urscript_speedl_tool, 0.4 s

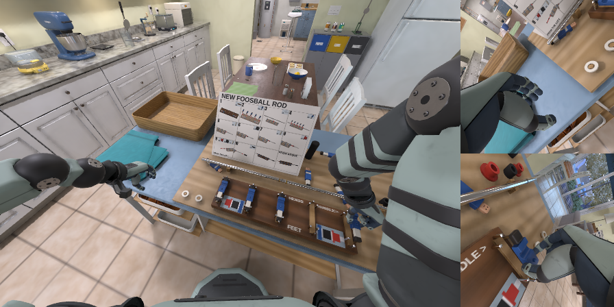R 395 501 166, -6 98 -20, 95 -1 -31, 10, tips 13 23 104, 13 54 105, 6 38 53, -8 35 47. L -296 474 298, 0 100 -1, -33 -1 -95, 38, tips 12 -14 104, 18 -65 105, 3 -65 105, -10 -65 102. Base. Camera 1412, 0 73 68, 100 0 0

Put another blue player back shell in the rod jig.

speedl(in_tool([-0.001, 0.000, 0.016, -0.02, 0.03, 0.03]), a=5) # right
rq_move(255) # right
set_thumb([0.000, 0.000, 0.000]) # right
set_index([0.000, 0.000, 0.000]) # right
set_middle([0.000, 0.000, 0.000]) # right
set_ring([0.000, 0.000, 0.000]) # right
speedl(in_tool([0.000, 0.000, 0.000, 0.00, 0.00, 0.00]), a=5) # left
rq_move(133) # left
set_thumb([0.000, 0.000, 0.000]) # left
set_index([0.000, 0.000, 0.000]) # left
set_middle([0.000, 0.000, 0.000]) # left
set_ring([0.000, 0.000, 0.000]) # left
set_base([0.000, 0.000, 0.000])
